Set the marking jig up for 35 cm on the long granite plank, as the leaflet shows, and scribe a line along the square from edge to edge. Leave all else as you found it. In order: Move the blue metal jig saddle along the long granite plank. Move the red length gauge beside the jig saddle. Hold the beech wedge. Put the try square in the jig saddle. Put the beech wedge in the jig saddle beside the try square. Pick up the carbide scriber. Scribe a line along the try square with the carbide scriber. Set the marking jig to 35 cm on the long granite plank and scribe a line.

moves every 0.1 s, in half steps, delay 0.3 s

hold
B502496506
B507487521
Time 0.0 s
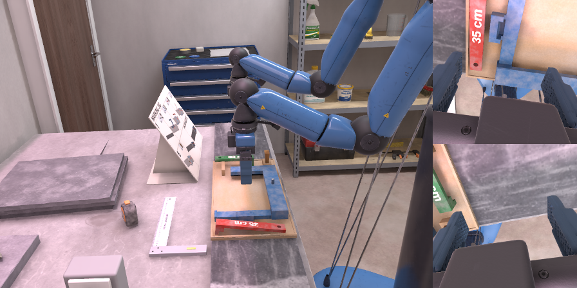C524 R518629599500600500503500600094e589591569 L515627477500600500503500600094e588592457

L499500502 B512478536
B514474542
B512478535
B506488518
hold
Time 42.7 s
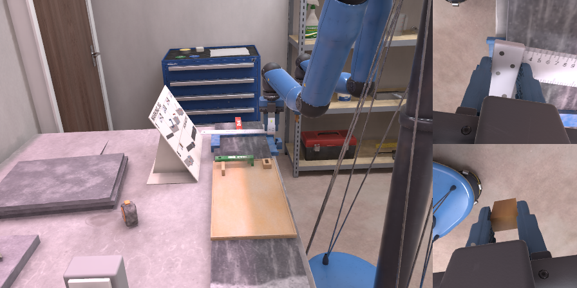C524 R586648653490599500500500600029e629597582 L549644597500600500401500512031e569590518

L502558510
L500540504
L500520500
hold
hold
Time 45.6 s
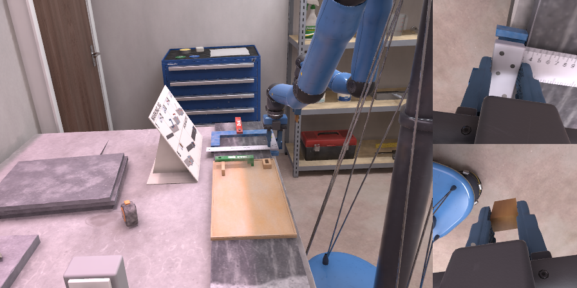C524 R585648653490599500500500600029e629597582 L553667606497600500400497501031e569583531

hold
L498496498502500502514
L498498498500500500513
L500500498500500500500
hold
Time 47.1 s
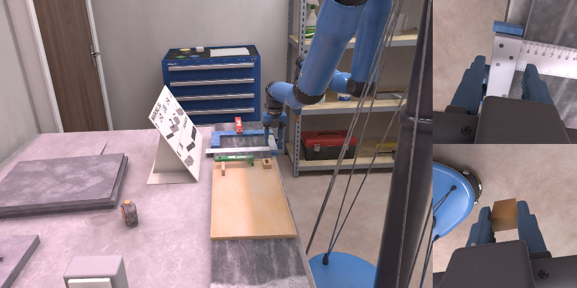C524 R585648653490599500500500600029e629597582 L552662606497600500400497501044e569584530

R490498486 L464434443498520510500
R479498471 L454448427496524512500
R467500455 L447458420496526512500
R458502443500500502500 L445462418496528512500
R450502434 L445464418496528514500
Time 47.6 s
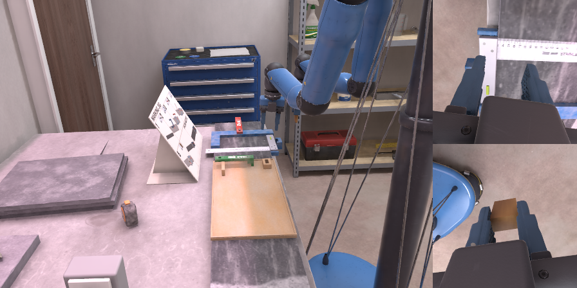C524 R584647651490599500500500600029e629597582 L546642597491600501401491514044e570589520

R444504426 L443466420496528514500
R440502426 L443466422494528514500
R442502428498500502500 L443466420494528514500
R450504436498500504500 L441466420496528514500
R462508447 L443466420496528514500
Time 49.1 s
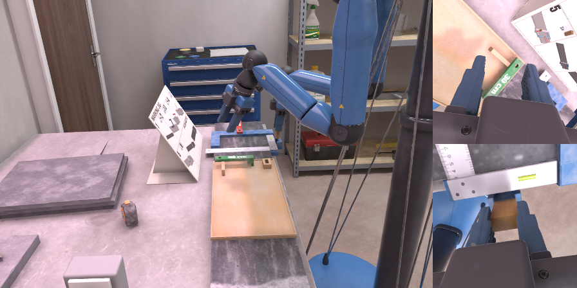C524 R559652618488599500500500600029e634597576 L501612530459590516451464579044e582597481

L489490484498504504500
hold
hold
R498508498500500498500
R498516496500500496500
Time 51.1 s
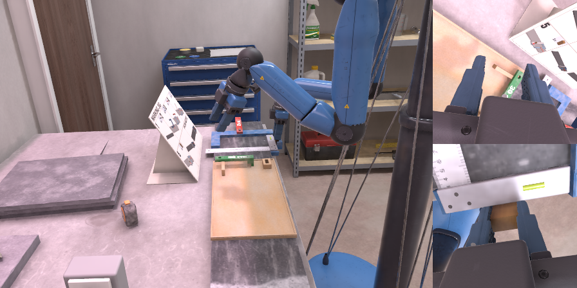C524 R558662618487599501500500600029e633597577 L495606521456588519462462584044e583597482

R502510500
hold
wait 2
R500504500
R500500500
R500498500
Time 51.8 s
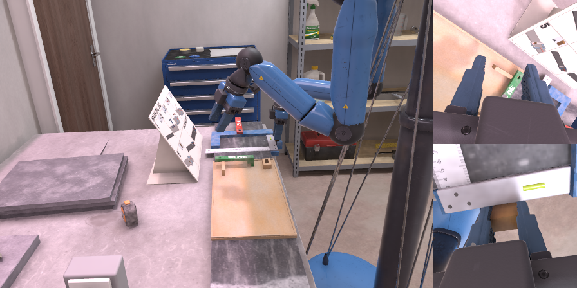C524 R558662618488599500500500600029e633597577 L495607521456588519462462584044e583597482

hold
hold
hold
hold
hold
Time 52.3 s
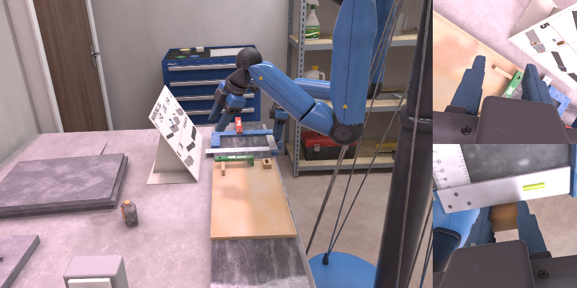C524 R558662618488599500500500600029e633597577 L494607521456588519462462585044e583597482

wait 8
R502498500
hold
hold
hold
hold
hold
R500498500500500496515
hold
hold
hold
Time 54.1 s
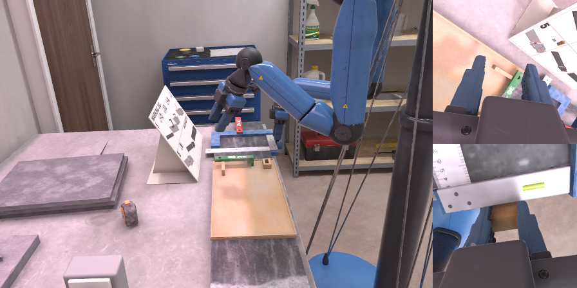C524 R558662618488599500500500600029e633597577 L495607521456588519462462585044e583597482

hold
hold
R504494500
R510482500
R520472501498500498500
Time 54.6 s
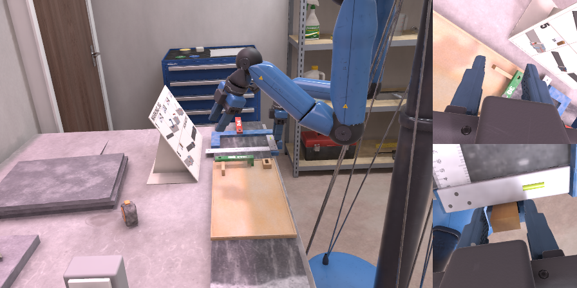C524 R558662618490599500500500600044e632597577 L495607521456588519462462585044e583597482

R530468503494500496500
R546468508490502494500
R567468516486506490500
R583472525486510488490
R589478535488514486500
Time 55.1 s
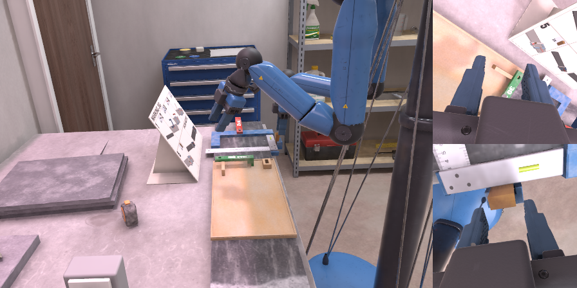C524 R563655618491600497501503600044e634597576 L495607521456588519462462584044e583597482

R592484545489518484500
R594490553493522484500
R590494555498526486500
R588498555502530488500
R590500553504530490500
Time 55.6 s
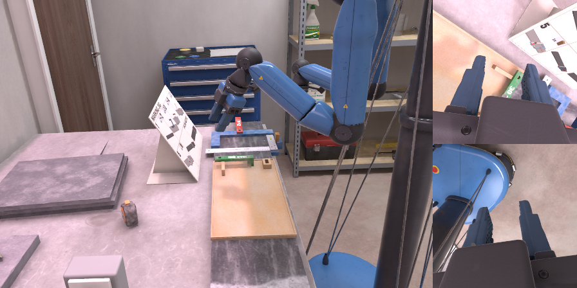C524 R587649628501599485515515598034e635597573 L495607521456588519462462584044e583597482

R594502551506532492500
R594502549508532492500
R594502547508532492500
R596502547508534494500
R596504545508534496500
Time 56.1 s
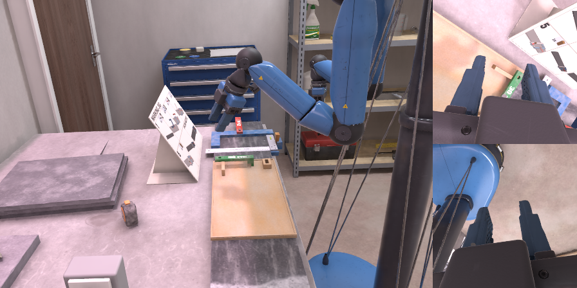C524 R612649642505599486543511589034e632597574 L495607521456588519462462584044e583597482

R595506543508532496500
R597506539508532496500
R597508535508532496500
R599508533508530498500
R599506531508530498500
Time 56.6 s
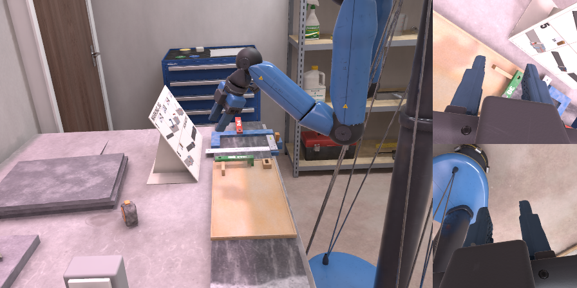C524 R638649654504599490569504572034e631597579 L495607521456588519462462584044e583597482

R601504529508530498500
R601504527508530498500
R601506525506528500500
R597506523506526500500
R587506519504524500500
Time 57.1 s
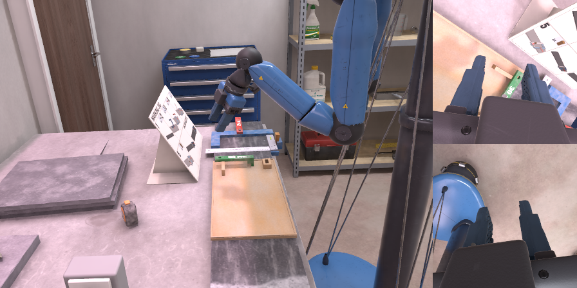C524 R666651662503600496587499549034e635596589 L495607521456588519462462584044e583597482

R570504514504518500500
R552504508504512500500
R530502505502508500500
R512500502
hold
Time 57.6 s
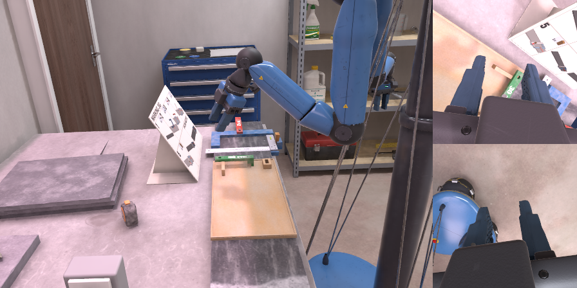C524 R689653667501600500596499529034e644594599 L495607521456588519462462585044e583597482

hold
hold
hold
B499498502
B498495505
B497493507
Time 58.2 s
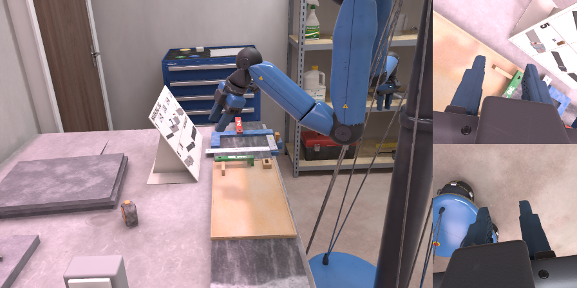C524 R691653667501600500596499527034e646593601 L495607521456588519462462585044e583597482

B496491509
B495489512
B494486515
B493484517
B492482519
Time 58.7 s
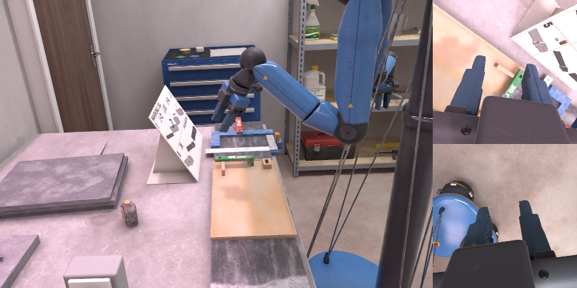C524 R691653671501600501596499529034e647593603 L498607520455588518460462583044e586597483

B492480521
B491478523
B490476526
B489474528
B488472530
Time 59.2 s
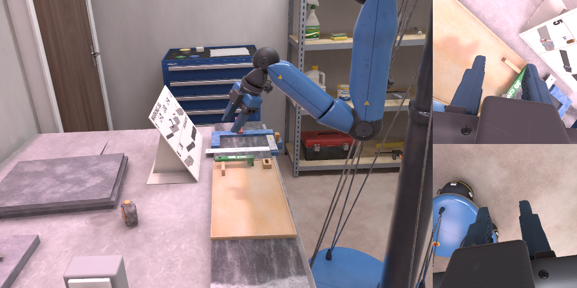C524 R688653683501600501593499536034e649593611 L506607518454588515454462580044e597597487

B487471531
B487469533
B487467535
B486465537
B485464538
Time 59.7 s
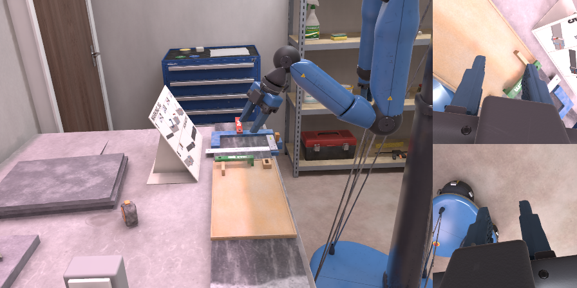C524 R682653700501600501588499547034e652593624 L521607515453588509445462574044e613597495

B485462540
B484461541
B484460542
L500500500 B483459544
B483458545
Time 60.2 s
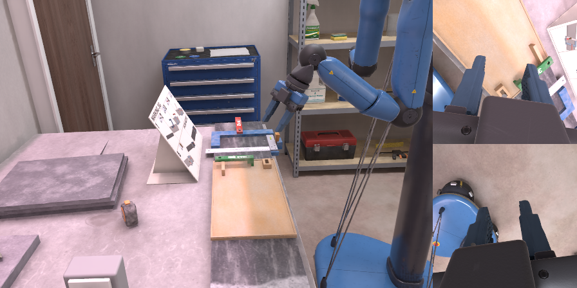C524 R671653721501600501580499560034e652593641 L539607514452588502434462565044e633597508

B483457545
B483456546
B482456547
B482456547
B482455548
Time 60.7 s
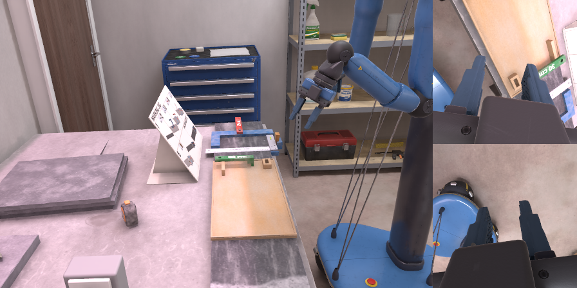C524 R655653743501600501569499573034e650593661 L561607517452588494424462553044e654597526

B482454548
B482454548
B482454548
B482455548
B482455547
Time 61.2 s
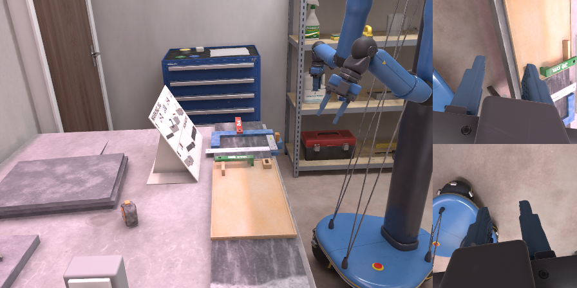C524 R633653764501600501554499584034e644593682 L583607524454588485416462538044e673597550

B482455547
B482456547
B483457546
B483457546
B483457545
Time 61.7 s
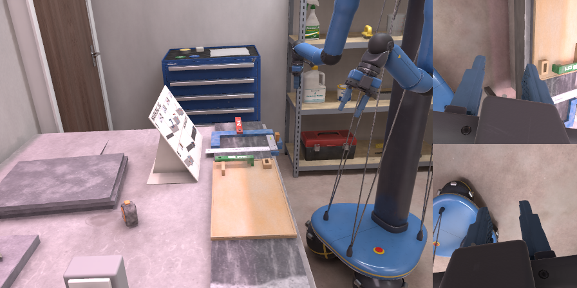C524 R608653780500600501538499593034e634593701 L604607535458588477410462522044e687597578

B483459544
B484460542
B484461541
B484462540
B485464539
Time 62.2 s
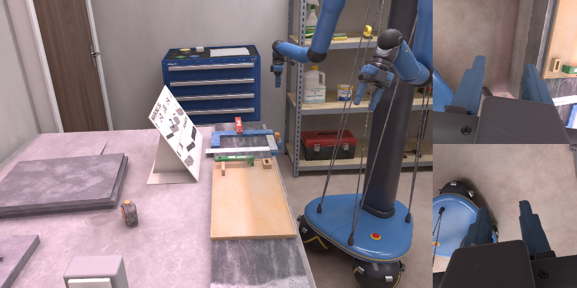C524 R583653791500600501521499598034e622593718 L621607548463588470407462505044e696597606

B486465537
B486467535
B487468534
B488470532
B488472530
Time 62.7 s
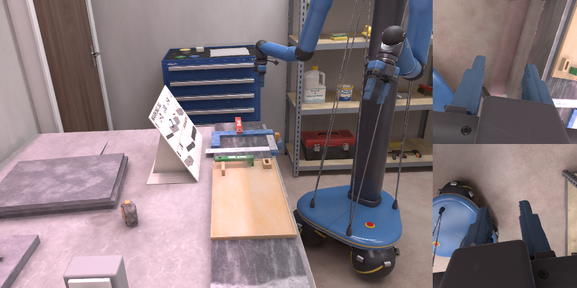C524 R559653796500600501506499600034e609593730 L634607563468588464408462491044e699597631

B488473528
B490475527
B491477524
B491480522
B492482520
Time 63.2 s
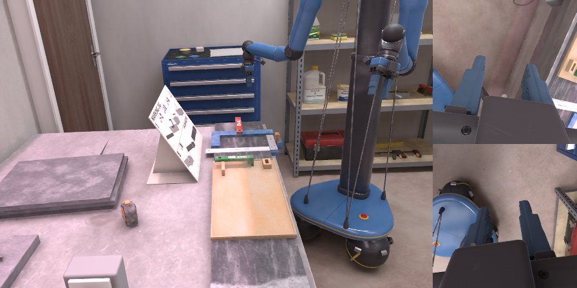C524 R540653798500600501494499600034e597593739 L642607575472588461409462480044e699597651

B493484517
B494486515
B495488513
B496490510
B497493507
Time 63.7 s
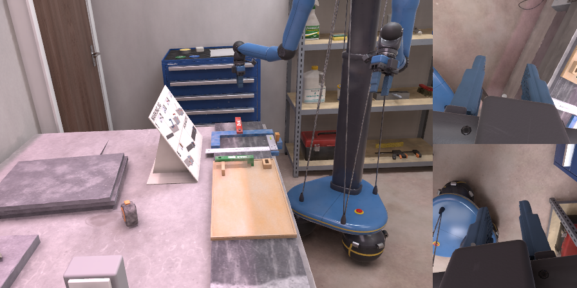C524 R528653798500600501486499599034e588593743 L647607583475588459411462473044e697597664

B498495505
B498497503
hold
B499499502
B499496505
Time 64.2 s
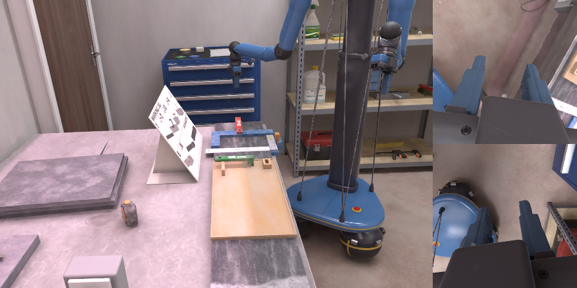C524 R522653797500600501483499598034e585593745 L648607587477588458412462471044e696597670

B497493507
B496491509
B495489512
B494487514
B493484516
